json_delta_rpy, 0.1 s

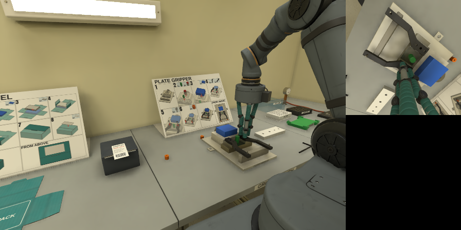R 436 -253 914, -1 0 -100, 17 99 0, 16. Base. Camera -21 238 1222, 88 -34 -34, -38 -93 -4

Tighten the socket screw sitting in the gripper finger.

{"arm": {"rotation": {"roll": 0.0, "pitch": -0.1, "yaw": 0.8}, "grip": 0.18}}
